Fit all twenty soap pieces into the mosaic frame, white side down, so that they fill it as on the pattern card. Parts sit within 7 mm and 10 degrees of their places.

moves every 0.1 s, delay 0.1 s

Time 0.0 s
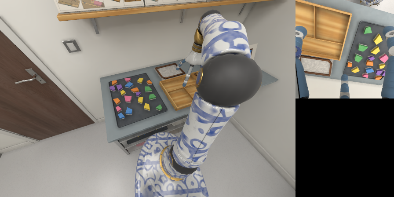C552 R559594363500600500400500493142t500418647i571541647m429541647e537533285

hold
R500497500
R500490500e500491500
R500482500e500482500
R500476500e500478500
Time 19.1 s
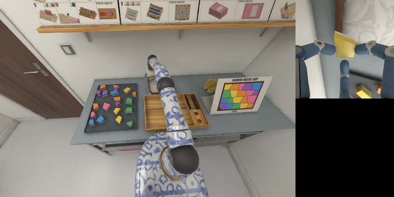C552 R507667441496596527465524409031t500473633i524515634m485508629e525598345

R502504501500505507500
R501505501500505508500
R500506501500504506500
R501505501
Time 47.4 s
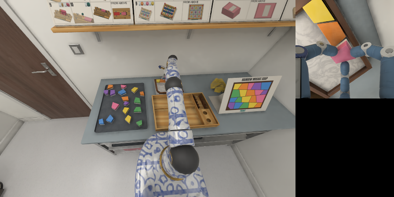C552 R548668444499596529584485553027t500477632i517510631m481512632e537599346

R503503503
R503504502501500499500
R502505501
R499504500
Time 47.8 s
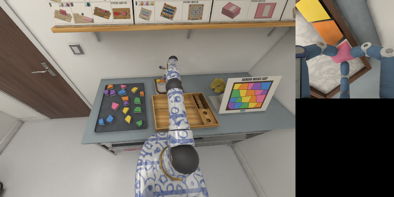C552 R550670445500595530584484552027t500477632i517510631m481512632e538601346

R499504500
R499503499500499500500
R499503499
R499503499500499500500i496497498
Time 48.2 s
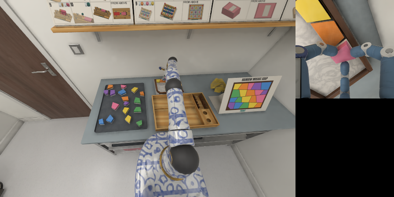C552 R549672445500595530584483552027t500477632i517510631m481512632e537601347

R500505500
R500506500
R499505500
R497503501
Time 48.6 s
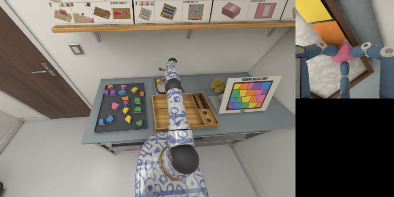C552 R549674445500595530583483553027t500477632i517510632m481512632e537602347

R497502502
Rt500506496i500500501m506492495
R500501500
hold
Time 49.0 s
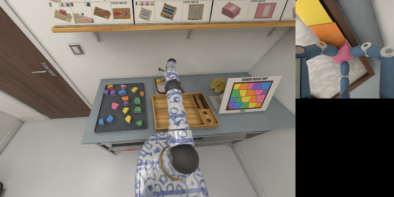C552 R548675446500595530583483553027t500477632i517510632m481512632e537604347

Rt500505498i497498497m505495497
Rt500502499i499499499m502497499
Rt500499500i501500500m501500500
Rm499501500
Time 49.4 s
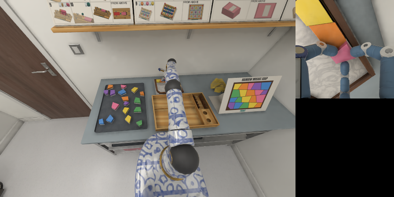C552 R548675446500595530583483553027t500477632i517510632m481512632e537604347

Rt500498500i502501501m498501500
Rt500498500i504503500
Ri504503500
Ri503502500
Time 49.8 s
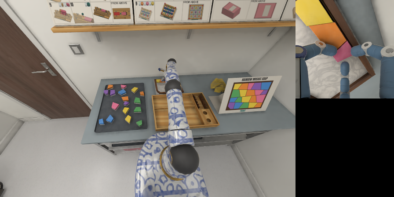C552 R548675446500595530583483553031t500475632i519511633m479512632e537604347

hold
R500500501
R500499502
R500499502
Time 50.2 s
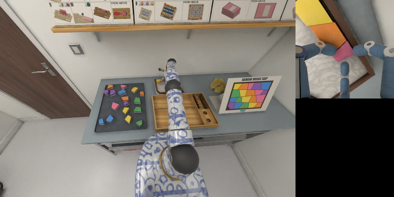C552 R548675446500595530583483553034t500475632i521513632m479513632e537604347

R500499502
R500495500
R499488498
R491484494499499500500
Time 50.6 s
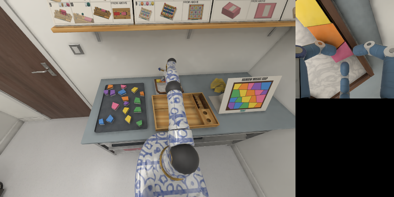C552 R548674446500595530583483553034t500475632i522513632m479513632e538606347

R481487490497498499500
R468492485496498499500
R453496481494497499500
R444498478493497499500
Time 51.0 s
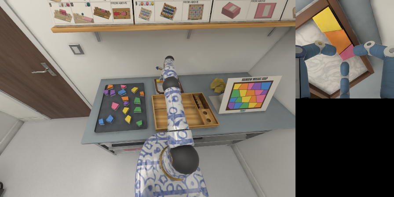C552 R540669442500596527582485555034t500475632i522513632m479513632e531596345

R440499476492496499500
R439499475492496499500e464496491
R438498476492496499500
R437500475492496500500
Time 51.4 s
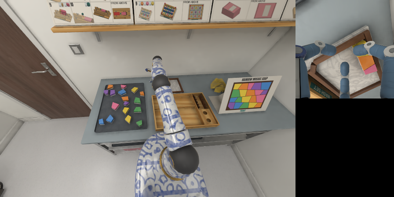C552 R515668432500598517579489561034t500475632i522513632m479513632e516591342

R437502475492496500500
R441505477492496500500
R446508479493496500500
R457509483494497500500
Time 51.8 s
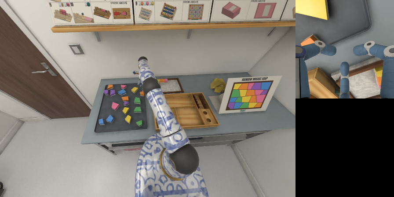C552 R489669422501600506575495566034t500475632i522513632m479513632e505595339

R469508488496498501500
R482506493
R493502497499500501500
hold
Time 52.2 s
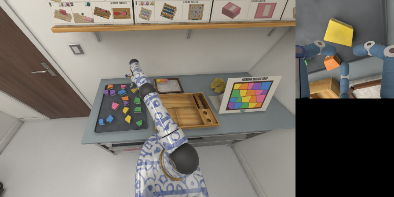C552 R475673416500600501573499569034t500475632i522513632m479513632e501603339

hold
hold
B500502500
B500507500
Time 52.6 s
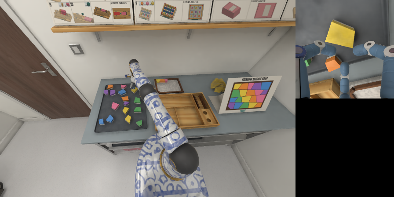C552 R474673416500600500573500569034t500475632i522513632m479513632e501604339

B500515500
B500524500
B500532499
B499538499
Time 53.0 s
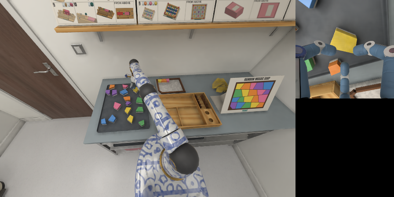C552 R474673416500600500573500569034t500475632i522513632m479513632e501604339

B499542500
B500546500
B500549499
B499550499
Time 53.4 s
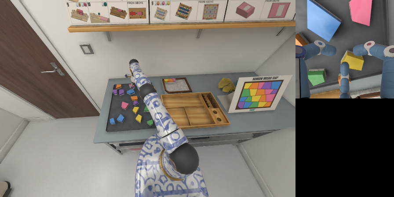C552 R474673416500600500573500569034t500475632i522513632m479513632e501604339

B499549500
B500547500
B500542499
B500537499
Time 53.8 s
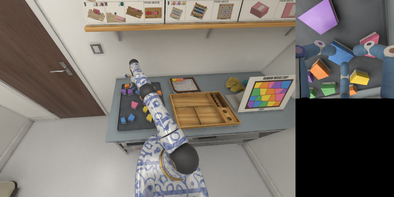C552 R474673416500600500573500569034t500475632i522513632m479513632e501604339

B499531500
B499524500
B500516500
hold
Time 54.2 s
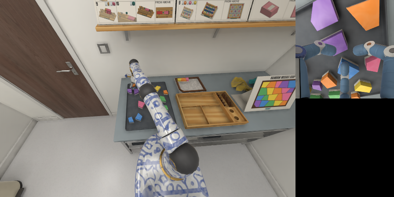C552 R474673416500600500573500569034t500475632i522513632m479513632e501604339

hold
hold
hold
R499500500
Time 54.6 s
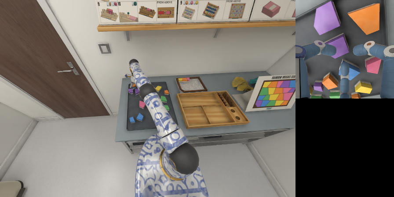C552 R474673416500600500573500569034t500475632i522513632m479513632e501604339

hold
hold
R500503499500502500500t500495500i505502500m495503500
R501507498500504500500t500491504i509505505m490505505
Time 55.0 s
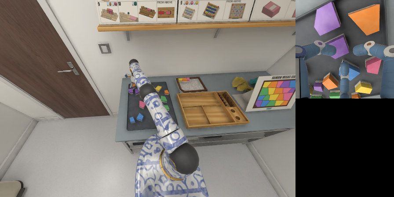C552 R474673416500600500573500569034t500475632i522513632m479513632e501604339

R500509498500504500500t500490506i510505506m490505506
R500510498500503500500
R499513499500502500500i503502502
R500515500m499501501
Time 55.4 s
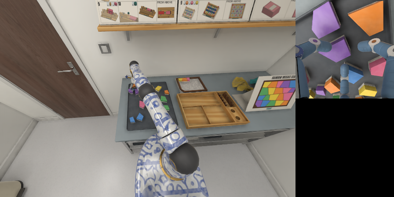C552 R474676415500600500576500565055t500464637i531518638m469518637e500604338

R500510501
R500503500
hold
hold
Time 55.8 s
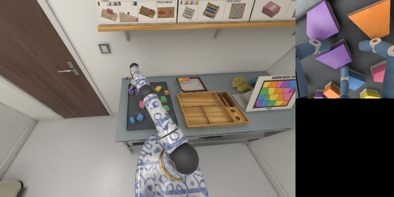C552 R474681415500600500577500564057t500464638i532518638m468518638e500606339

Rt500501499i498499497m502499497
Rt500505495i493496494m507496494
Ri496498495m504498495
Ri496498497m504498497
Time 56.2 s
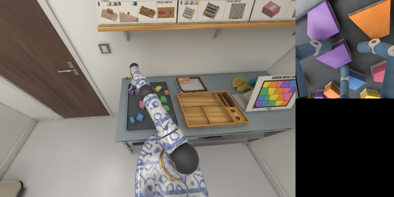C552 R474681415500600500577500564049t500467635i528516634m472516635e500606339

Rt500499502i497498499m498501501
Rt500498504i498498499m501499500
Rt500501502i495497497m504497498
Rt500504499i494497497m507496496
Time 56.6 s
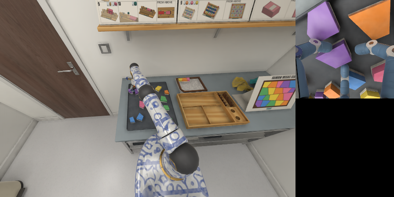C552 R474680415500600500577500564047t500466636i525514632m472516634e500606339

Rt500505497i494497498m507496496
Rt500506496i495497499m507495497
Rt500507495i496497499m507493497
R500497500i496498498m507492496
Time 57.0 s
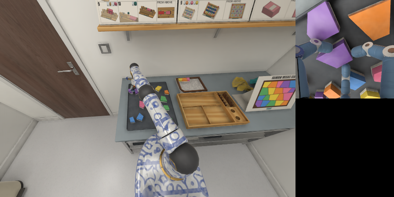C552 R474681415500600500577500564039t500468635i518511630m476517632e500606339

R500492500t500507496i497498499m507491496
R500484500
R501475500
R504473501501498500500
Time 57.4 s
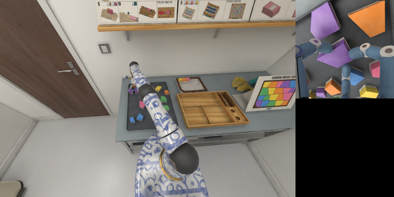C552 R474676415500600500577500564037t500468634i515508629m476518633e500604338

R509476504501494500500m506489495
R518481509503486500500
R531488516505477499500
R542493521506469498500
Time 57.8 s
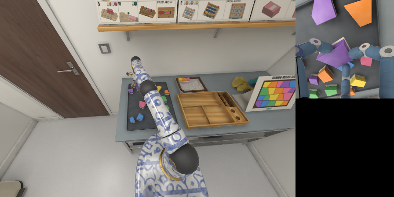C552 R480667418499600504566498575036t500467634i515508629m476517633e502597338

R551496526507462497500
R556497530509458495500
R557499531509457494500
R553500529509460493500
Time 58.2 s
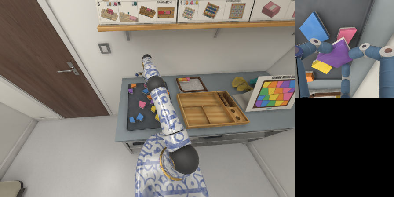C552 R502665430500599515515486598037t500467634i515508629m476517633e511592340

R550502526508464493500
R540502520507471493500
R529502515505479495500
R516501509503488497500
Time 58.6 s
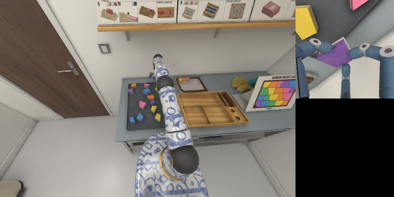C552 R521666441499597525466477591037t500467634i515508629m476517633e523594344

R507500504502495498500t500507497m506488495
hold
hold
hold
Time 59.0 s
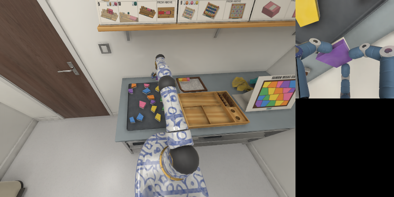C552 R524666442500596527458476588037t500467634i515508629m475516633e526595345

hold
hold
R499500499
hold
hold
